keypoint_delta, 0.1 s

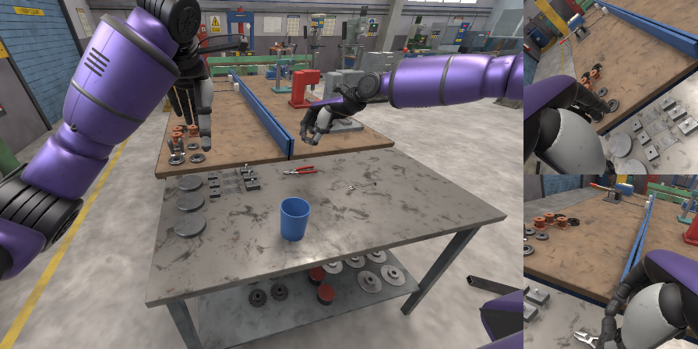R 194 420 883, -40 91 -8, -27 -4 96, 0, tips 29 69 196, 32 94 199, 11 76 129, -17 70 115, -37 68 104. L -181 275 656, 0 100 0, 25 0 -97, 168, tips 26 19 216, 37 -182 218, 7 -183 219, -22 -184 213, -49 -181 180. Camera 600, 0 56 83, 100 0 0

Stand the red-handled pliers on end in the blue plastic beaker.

R501497498500500501500499501t501504498i500494498m500500500r500500499l500501499 L501497497500500501500499501t500500500
